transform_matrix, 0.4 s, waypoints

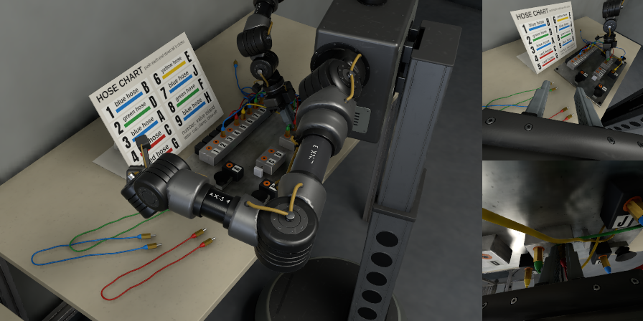R 249 -149 66, -49 7 -87, -13 -99 0, 12. L 386 436 329, 30 -81 -50, -94 -34 0, 40. Base. Camera -114 1291 1232, 26 -70 -67, -93 -36 1
right matrix: 0.862 -0.129 -0.490 0.249 -0.111 -0.992 0.066 -0.149 -0.495 -0.003 -0.869 0.066; gripper: 0.012
left matrix: 0.168 -0.940 0.296 0.386 -0.471 -0.340 -0.814 0.436 0.866 -0.003 -0.500 0.329; gripper: 0.040
base: 0.000 0.000 0.000

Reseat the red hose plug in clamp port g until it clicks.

right matrix: 0.857 -0.129 -0.499 0.248 -0.114 -0.992 0.062 -0.149 -0.503 0.004 -0.864 0.066; gripper: 0.022
base: 0.000 0.000 -0.001
